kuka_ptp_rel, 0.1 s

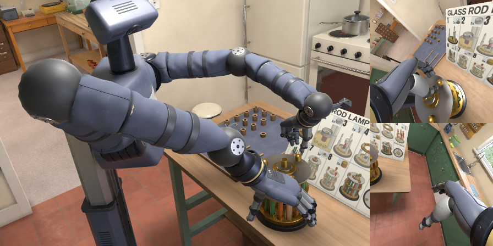R joints 7 136 -21 132 90 -23 46, 413 -372 339, 0 0 -100, 100 0 0, 96, tips 15 -12 123, 21 106 124, 4 106 125, -13 107 122, -28 104 102. L joints 95 -8 -106 52 -86 115 -17, 558 17 247, 0 0 -100, 28 -96 0, 28, tips 15 -26 124, 24 -68 125, 6 -69 125, -10 -40 66, -21 -39 59. Torso joints 773. Base. Camera 287 -917 892, -8 87 -49, 99 3 -11

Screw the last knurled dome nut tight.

R: PTP_REL {A1 -0.95, A2 -0.28, A3 -0.20, A4 0.20, A5 -2.83, A6 0.60, A7 2.43}
L: PTP_REL {A1 -1.03, A2 -0.55, A3 -0.23, A4 -1.64, A5 0.13, A6 -0.22, A7 0.92}
L: GRIP(29.7)
SET_torso({t1 5.8})
